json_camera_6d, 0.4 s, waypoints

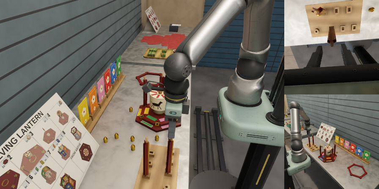R 99 115 705, 0 86 52, 20 -51 84, 43. Base. Camera 1514, 0 -86 -52
{"arm": {"position": [0.099, 0.115, 0.705], "rotation": [-0.979, -0.103, 0.175, 0.203, -0.507, 0.838], "gripper": 0.043}, "base": [0.000, 0.000, 0.000]}

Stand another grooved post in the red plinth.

{"arm": {"position": [0.100, 0.165, 0.737], "rotation": [-0.980, -0.101, 0.168, 0.197, -0.504, 0.841], "gripper": 0.043}, "base": [0.000, 0.000, 0.000]}
